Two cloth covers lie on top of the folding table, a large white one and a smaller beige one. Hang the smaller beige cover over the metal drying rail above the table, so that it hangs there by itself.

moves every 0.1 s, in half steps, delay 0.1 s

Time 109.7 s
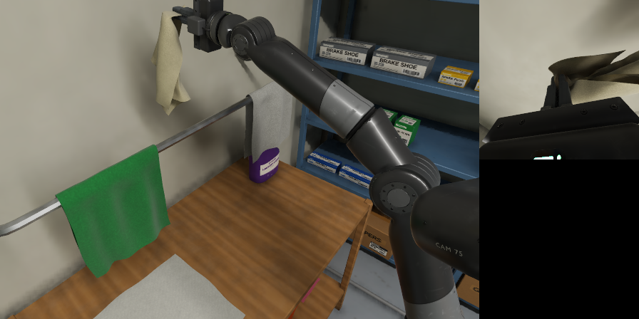C536 R462541455425492566491600501003e573595359

R523582481467500491500
R521580481465502490500
R522572479465502490500
R525566476467502491500
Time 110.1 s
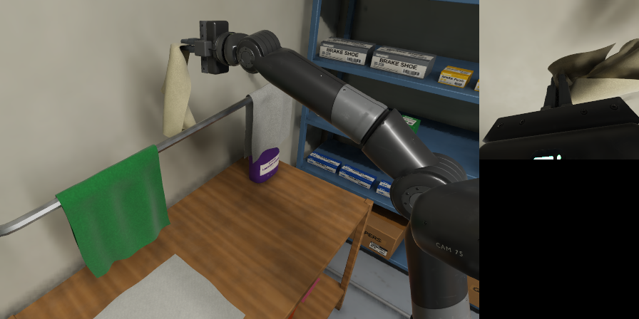C536 R466559451426513565498597477003e579591352

R529554473469506496500
R529542471469510502500
R530534469468510504500
R531530467468510504500
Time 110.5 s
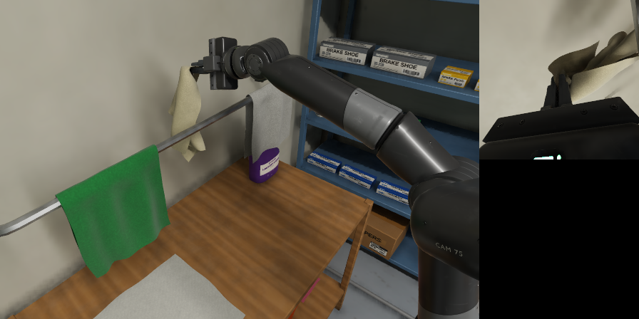C536 R472571446429530563498589455003e584588346

R534526466470512505500
R534526466470512505500
R532526466470510505500
R529526467470510505500
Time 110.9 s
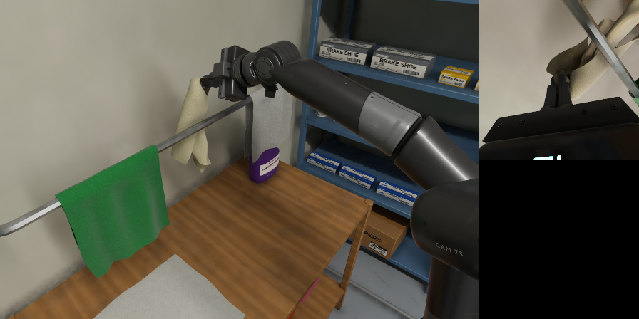C536 R478576439432540561491579439003e588586338

R528526469471512503500
R527530472471512503500
R522530474474514506500
R517534479477516508500
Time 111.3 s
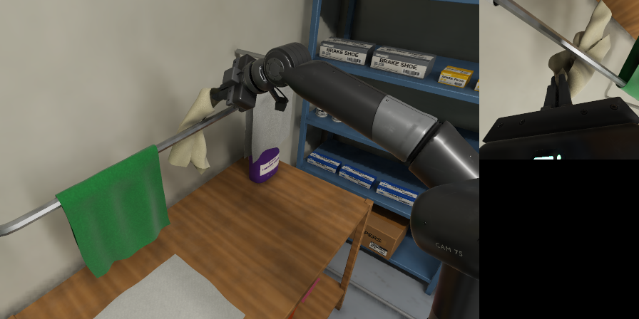C536 R485583432436552556482561423003e591585332

R516534483479516509500
R515534485477516508500
R513534484478516506500
R513534484480516507500
